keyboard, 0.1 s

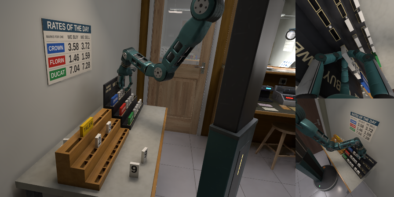R -136 332 1186, -5 100 1, 35 2 -94, 12, tips 0 -13 151, 15 9 153, -11 6 150. Base. Camera 503, 2 31 95, 100 -7 0

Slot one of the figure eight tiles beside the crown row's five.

> a1 f2 j1 x12
